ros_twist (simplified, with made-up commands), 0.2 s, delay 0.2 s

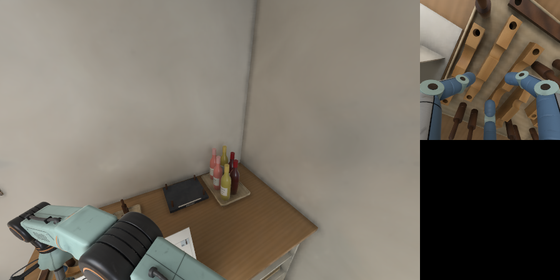R 504 465 115, 0 0 -100, 100 2 0, 50, tips 0 -33 147, 28 17 147, -28 16 147. Base. Camera 50 168 743, 80 -41 -44, -45 -89 0

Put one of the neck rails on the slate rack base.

twist: {linear: {x: -0.004, y: 0.002, z: -0.097}, angular: {x: 0.00, y: 0.00, z: 0.00}}
gripper: {position: 0.050}
thumb: {thumb_x: 0.000, thumb_y: 0.000, thumb_z: 0.000}
index: {index_x: 0.000, index_y: 0.000, index_z: 0.000}
middle: {middle_x: 0.000, middle_y: 0.000, middle_z: 0.000}
cmd_vel: {linear: {x: 0.000, y: 0.000}, angular: {z: 0.00}}
